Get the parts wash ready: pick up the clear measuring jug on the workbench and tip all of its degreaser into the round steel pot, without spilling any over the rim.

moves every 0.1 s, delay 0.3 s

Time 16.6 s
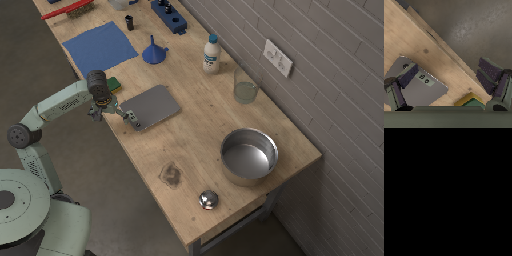C559 R415813449500600500402500522120e340794422

hold
R500498500
R500493500e500493500
R500486500e500486500
R500480500e500480500
R500475500e501477500
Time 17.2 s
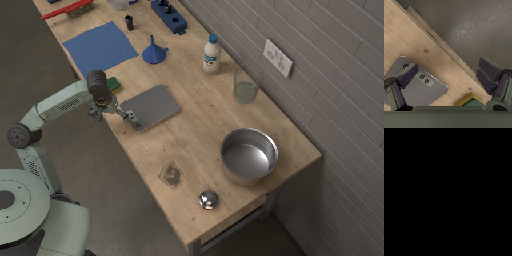C559 R415813449500600500402500522120e341794422

R500473500e502475500
R500473500e501475500
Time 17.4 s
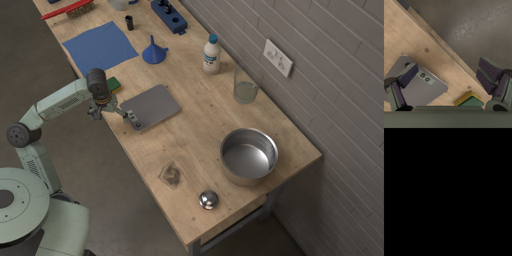C559 R415810449500600500402500522120e341792422

R500476500e501477500
R500478500e500477500
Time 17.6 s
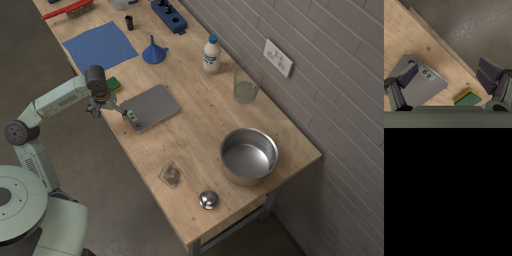C559 R415805449500600500402500522120e341787422

R500478500e500478500
R500478500e500477500
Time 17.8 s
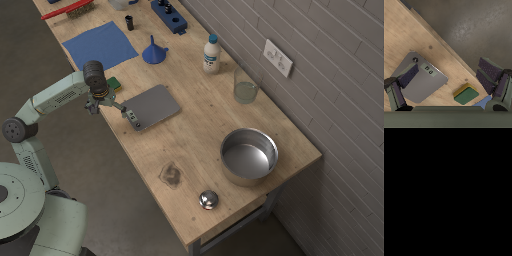C559 R415799449500600500402500522120e341782422

R500478500e500478500
R500478500e500478500
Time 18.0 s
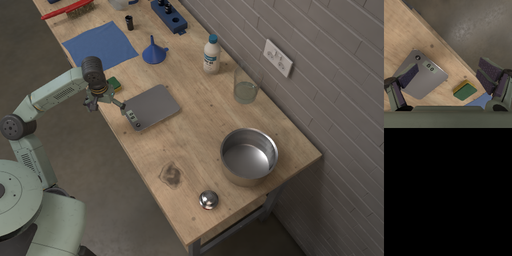C559 R415794449500600500402500522120e341777422

R500478500e500478500
R500479500e500478500
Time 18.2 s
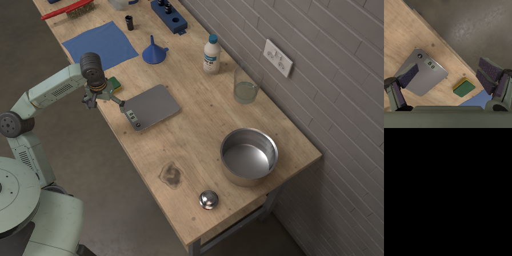C559 R415790449500600500402500522120e341773422

R500478500e500478500
R500482500e499480500
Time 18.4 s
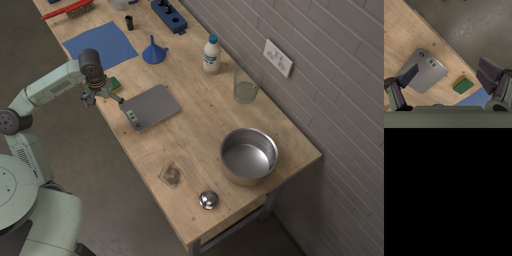C559 R415785449500600500402500522120e341768422

R500487500e497483501
hold
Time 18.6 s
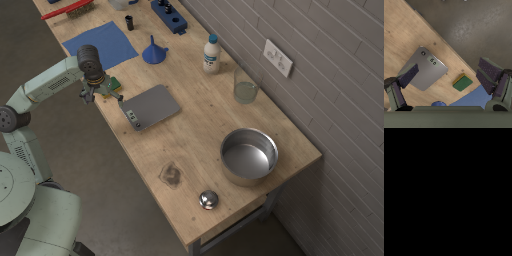C559 R415781449500600500402500522120e341764422

hold
hold
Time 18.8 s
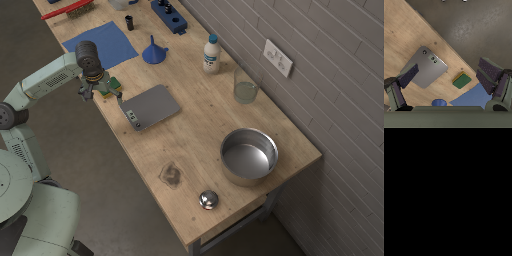C559 R415777449500600500402500522120e341759422

hold
hold
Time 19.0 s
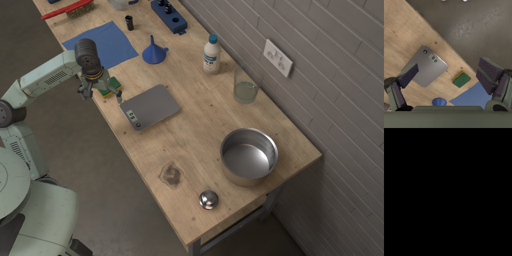C559 R415775449500600500402500522120e340757422

hold
R502500500
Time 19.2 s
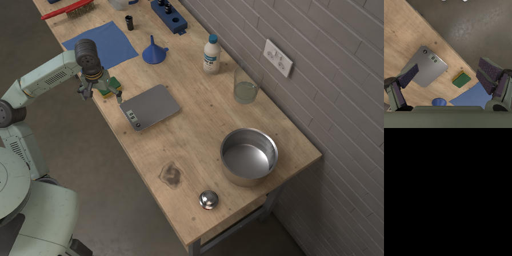C559 R415776449500600500402500522120e340757422

R506501499499500498500
R512503499499501496500e501501502
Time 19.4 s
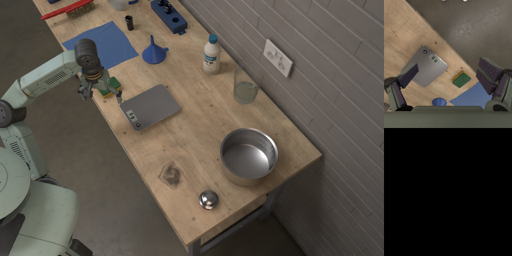C559 R415775449500600500402500522120e340757422

R518505498498501493500e502501502
R526507496497501491500e503502504
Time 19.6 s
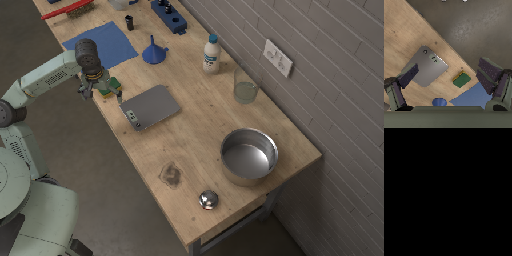C559 R416775449500600500402500522120e341757423

R533508494495501488500e504505506
R540508492494501486500e505505506
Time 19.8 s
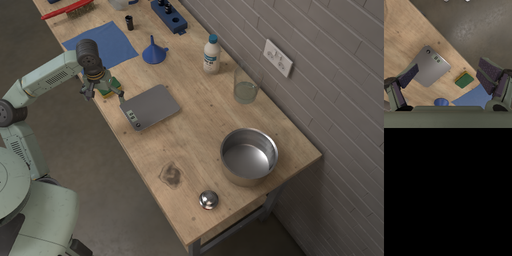C559 R418776449503600499403504522120e341757423

R546507489493501484500e507507508
R551506487492500482500e507508509
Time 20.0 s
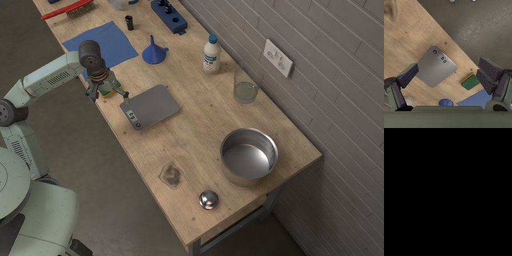C559 R424778448510599496403511523120e342758424

R554503485490499480500e507509509
R559500482488498478500e508510510
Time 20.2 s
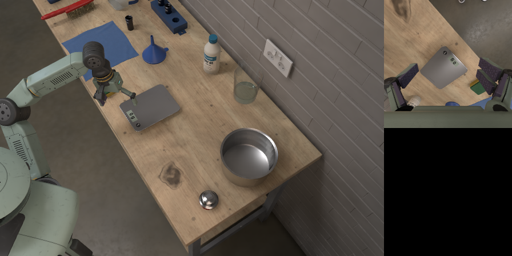C559 R433779446520598492405522523120e343759425

R562496480486497477500e510511511
R563492479484496476500e511511511
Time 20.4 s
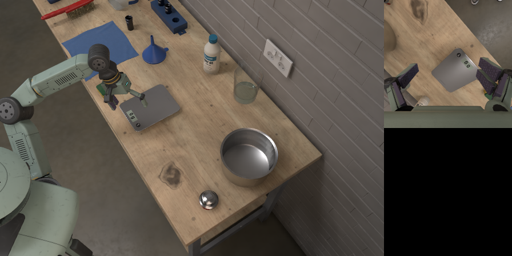C559 R443781443532594486408534521120e345760427

R563488480482494476500e511512511
R562484482480492476500e513513512
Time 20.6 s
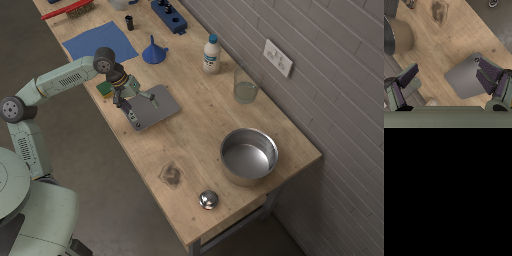C559 R456780439546586479414549516120e347762429

R560481485478490477500e513514512
R557479489476489477500e514514511
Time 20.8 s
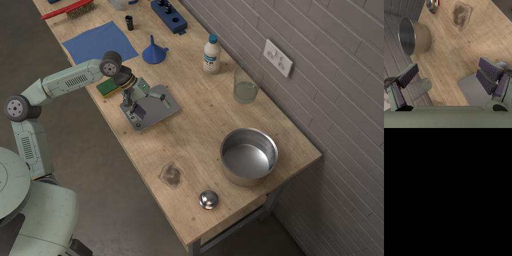C559 R468779435559575471423563508120e349764431

R554478495475487478500e515514511
R552478502473485480500e516515511
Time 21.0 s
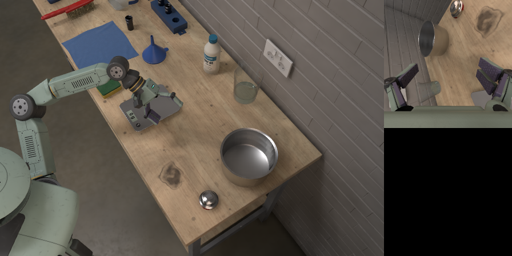C559 R481775432572560465434575493120e352766433

R548481508472484482500e518516511
R542486514472483484500e516515509
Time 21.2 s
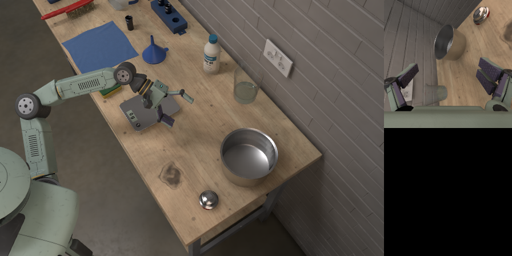C559 R493771430582543462447581476120e356768435

R538492521472481486500
R533498526473480488500
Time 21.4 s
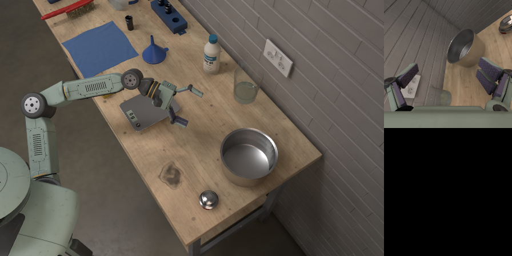C559 R503767430590525465461581456120e359771438

R529506529474480490500
R525514531474479493500
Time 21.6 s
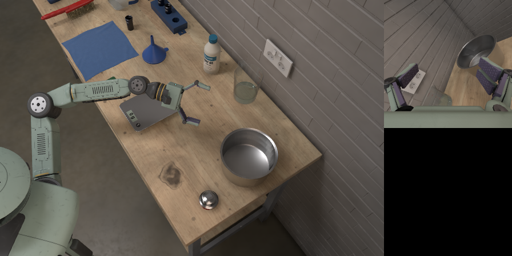C559 R512764434596509473476573436120e363774440

R520521532476479495500e518510504
R515527531477479497500e517511504
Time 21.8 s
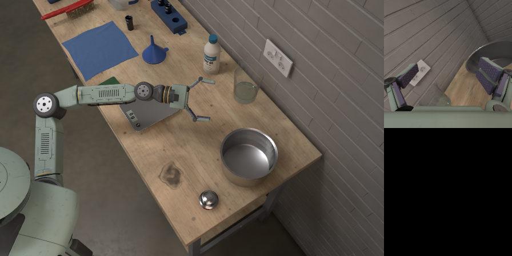C559 R518764439599497485490561422120e367777441

R511533530479480498500
R507536527481480500500
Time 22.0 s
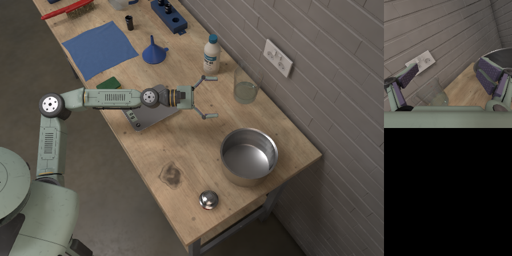C559 R523767445600492501504547412120e371779442

R503537523483481501500
R500537520485483502500
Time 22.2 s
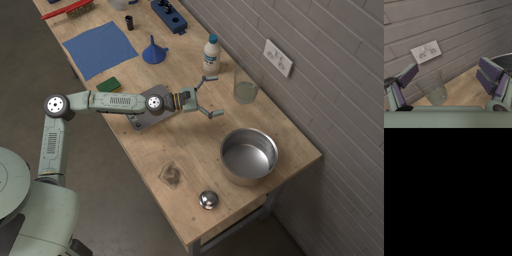C559 R526773452598491516518532407120e374782443

R498536517487485502500
R496533515489486503500
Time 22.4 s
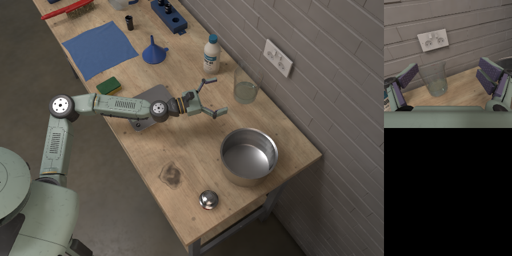C559 R527781457595494530530520407120e377784444

R496529510491488503500
R496525508493490503500
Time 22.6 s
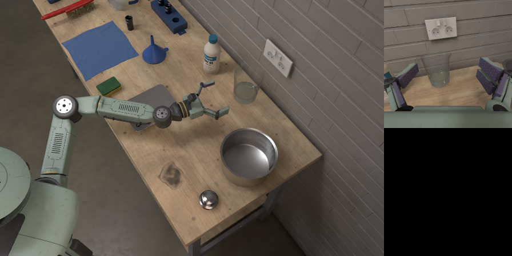C559 R527788461591499541541511409120e380786444

R496520506494492502500
R496514504496494502500
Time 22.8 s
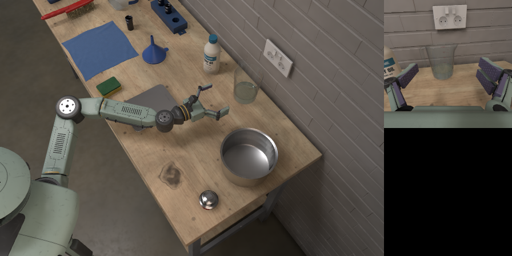C559 R526795464587503549549505413120e382787445

R497509502498496501500
R499504501499498501500
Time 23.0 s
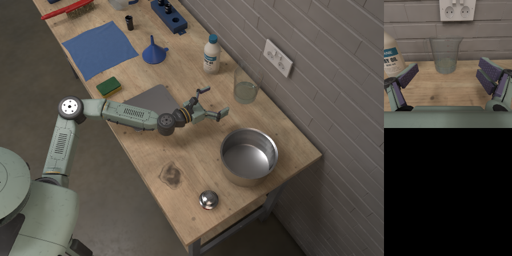C559 R525799465584507554554502416120e384788445

hold
hold
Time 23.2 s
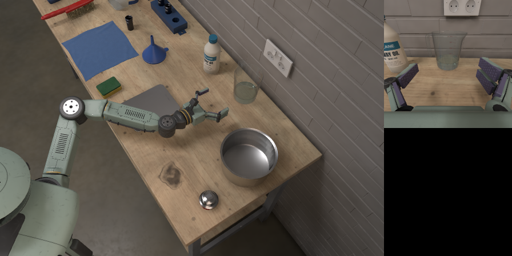C559 R524802466581509557557501418120e385788445

hold
R503502502
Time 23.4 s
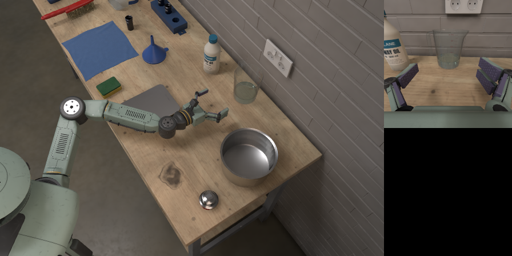C559 R524803466581510558558500419120e386789445

R508504505
R514507509500499500500
R520509511
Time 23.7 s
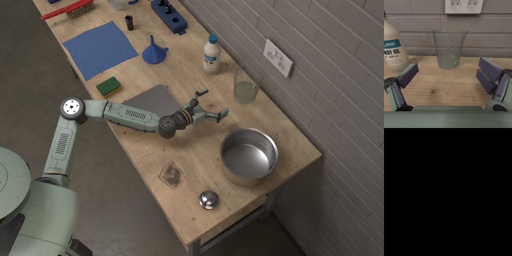C559 R524803466581510558558500419120e386788444

R524510514500499500500
R526510516500499499500
